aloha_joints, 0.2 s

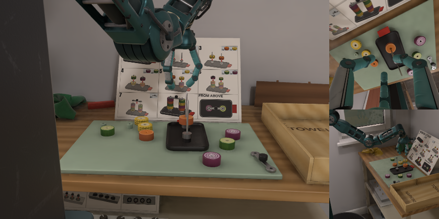R joints 25 47 71 34 -94 130, 612 -177 161, 0 0 -100, -82 -57 0, 50, tips 0 -33 153, 29 17 152, -29 17 152. Torso joints 714. Camera -232 -166 331, 96 3 -28, 3 -100 0
[0.430, 0.820, 1.234, 0.587, -1.637, 2.273, 0.34, 0.000, -0.033, 0.153, 0.029, 0.017, 0.152, -0.029, 0.017, 0.152, 0.714]

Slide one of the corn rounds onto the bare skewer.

[0.376, 0.793, 1.279, 0.592, -1.655, 2.278, 0.34, 0.000, -0.033, 0.153, 0.029, 0.016, 0.152, -0.029, 0.017, 0.153, 0.714]
